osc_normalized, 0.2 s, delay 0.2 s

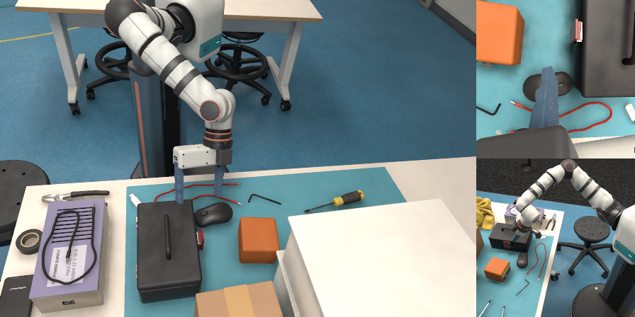R 453 -412 921, 31 -38 -87, -49 -85 19, 87. Camera 725 -859 1585, -32 62 -72, 82 56 12

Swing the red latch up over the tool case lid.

[-0.008, 0.005, 0.007, 0.000, 0.000, 0.000, -0.99]
